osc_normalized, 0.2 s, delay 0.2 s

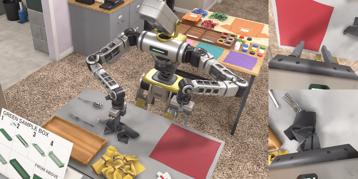R 449 -58 852, 0 0 -100, -100 1 0, 3. L 391 277 1001, 0 -1 -100, 0 -100 1, 60. Base. Camera 1433 566 1952, -71 -38 -59, -50 86 5

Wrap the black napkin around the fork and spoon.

[0.000, -0.006, -0.006, 0.000, 0.000, 0.000, 0.99, 0.000, 0.000, 0.000, 0.000, 0.000, 0.000, -0.10, 0.000, 0.000, 0.000]
